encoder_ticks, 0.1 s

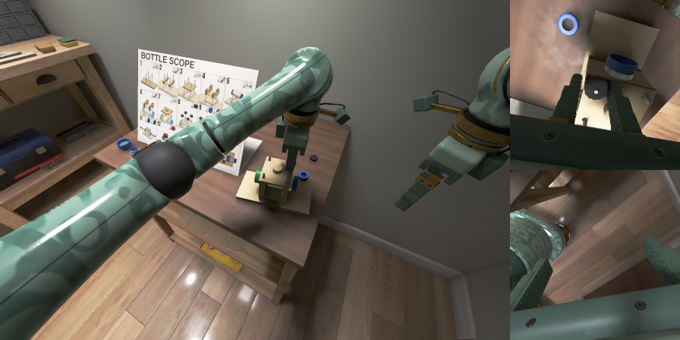R joints 127 67 -102 121 137 -111 51, 453 -298 924, 1 1 -100, 63 -78 0, 108. L joints 89 -11 -57 61 113 -144 -164, 566 -70 872, 0 1 -100, -98 20 0, 31. Torso joints 190. Base. Head 3 48. Camera 215 4 1221, 67 3 -74, 5 -100 0
3495,2806,885,3428,3609,784,2632,108,3057,1919,1397,2737,3332,406,182,31,190,0,0,2048,2082,2591

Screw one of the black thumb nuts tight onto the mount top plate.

3495,2806,885,3428,3609,784,2632,108,3059,1920,1396,2736,3334,407,192,39,191,0,0,2048,2082,2591
